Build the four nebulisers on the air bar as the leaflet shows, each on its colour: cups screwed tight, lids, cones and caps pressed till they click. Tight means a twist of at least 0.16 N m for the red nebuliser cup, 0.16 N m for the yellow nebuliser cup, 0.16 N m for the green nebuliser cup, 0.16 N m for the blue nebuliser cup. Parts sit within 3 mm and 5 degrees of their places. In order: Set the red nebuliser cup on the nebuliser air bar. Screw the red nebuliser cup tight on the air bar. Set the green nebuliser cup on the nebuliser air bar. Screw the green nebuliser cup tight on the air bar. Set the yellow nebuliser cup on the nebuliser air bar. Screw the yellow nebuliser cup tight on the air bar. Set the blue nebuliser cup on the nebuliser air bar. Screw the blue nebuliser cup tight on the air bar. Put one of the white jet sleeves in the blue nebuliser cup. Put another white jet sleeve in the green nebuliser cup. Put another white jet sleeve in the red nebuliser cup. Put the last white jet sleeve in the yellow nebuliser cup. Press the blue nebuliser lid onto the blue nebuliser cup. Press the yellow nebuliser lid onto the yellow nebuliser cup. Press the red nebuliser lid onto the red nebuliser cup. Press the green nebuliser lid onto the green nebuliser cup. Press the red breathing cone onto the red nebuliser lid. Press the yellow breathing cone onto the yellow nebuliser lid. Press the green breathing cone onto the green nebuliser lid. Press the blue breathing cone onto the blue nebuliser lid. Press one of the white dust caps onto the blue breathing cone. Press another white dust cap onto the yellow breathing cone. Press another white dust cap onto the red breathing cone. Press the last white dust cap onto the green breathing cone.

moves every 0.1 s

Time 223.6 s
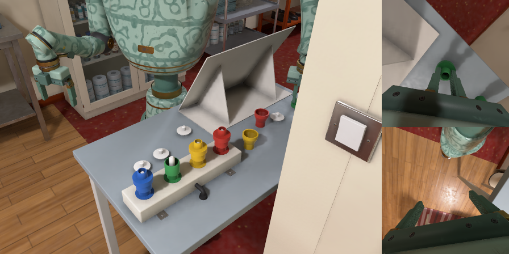C537 R387651490500600500594500466110e413622551 L600665511500600500593500463023e594553557

L500490499e503489497
L500482500e506478493
Re502500499 L500478500e507470491
L500483500e505477492
L500493500500500500500e502490496
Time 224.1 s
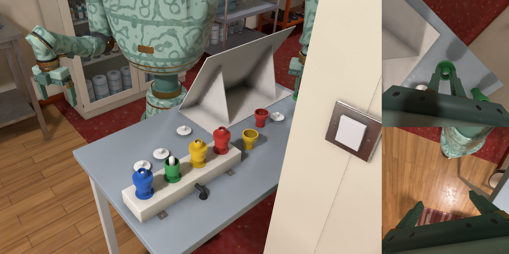C537 R387651490500600500594500466110e414622551 L600656510500600500593500463023e596543554

hold
hold
L496492496e503491494
L491485491e506482486
L482483483e510479475
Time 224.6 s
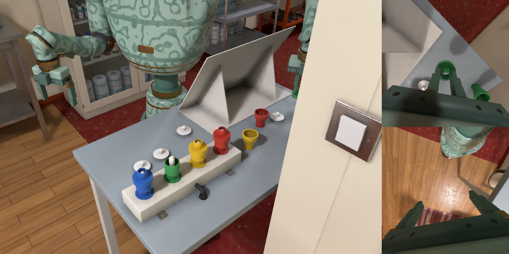C537 R387651490500600500594500466110e414622551 L597652508500600501593500463023e598538551

L474484476e512481466
L467485471e512486461
L463486468e509498468
L460487465e508508473
L461487465e507513472
